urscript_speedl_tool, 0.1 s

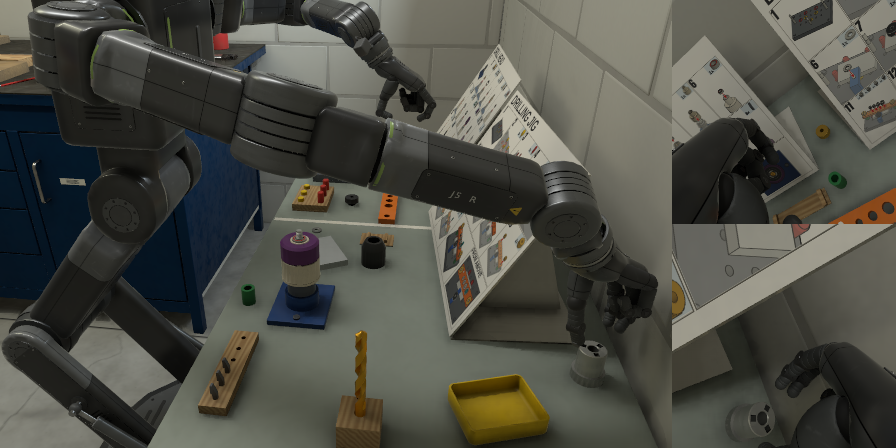R 331 452 579, 5 99 -11, 88 0 47, 52, tips 15 13 124, 23 80 125, 6 80 125, -10 40 66, -21 39 60. L 144 362 1174, 0 100 -1, -99 0 13, 33, tips 15 -14 108, 16 -80 109, 6 -44 74, -10 -41 66, -22 -40 60. Base. Camera 1334, 0 46 89, 100 1 0

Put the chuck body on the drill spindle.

speedl(in_tool([0.015, 0.001, 0.110, 0.00, 0.00, 0.00]), a=5) # right
rq_move(118) # right
set_thumb([0.000, 0.000, 0.000]) # right
set_index([0.000, 0.000, 0.000]) # right
set_middle([0.000, 0.000, 0.000]) # right
set_ring([0.000, 0.000, 0.000]) # right
set_little([0.000, 0.000, 0.000]) # right
speedl(in_tool([0.000, 0.000, 0.000, 0.00, 0.00, 0.00]), a=5) # left
rq_move(168) # left
set_thumb([0.000, 0.000, 0.000]) # left
set_index([0.000, 0.000, 0.000]) # left
set_middle([0.000, 0.000, 0.000]) # left
set_ring([0.000, 0.000, 0.000]) # left
set_little([0.000, 0.000, 0.000]) # left
set_base([0.000, 0.000, 0.00])
